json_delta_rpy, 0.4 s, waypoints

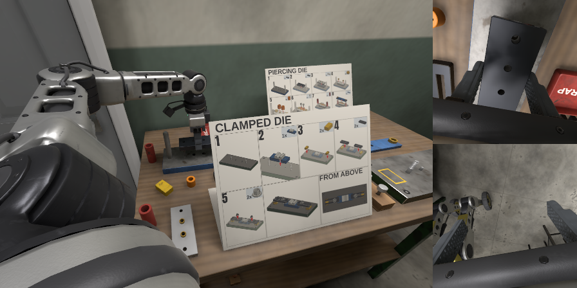R 306 -459 311, 0 0 -100, 0 -100 0, 110. L 380 539 83, 0 0 -100, 47 88 0, 56. Base. Head 52 36. Camera 95 70 462, 50 64 -58, 79 -62 0

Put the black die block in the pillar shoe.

{"right": {"position": {"x": -0.3, "y": -0.4, "z": 0.3}, "rotation": {"roll": 0.1, "pitch": 0.0, "yaw": 0.0}}, "left": {"position": {"x": -0.7, "y": -0.7, "z": -3.9}, "rotation": {"roll": 0.1, "pitch": 0.4, "yaw": -0.4}, "grip": 0.41}, "head": {"pan": -0.9, "tilt": -0.2}}
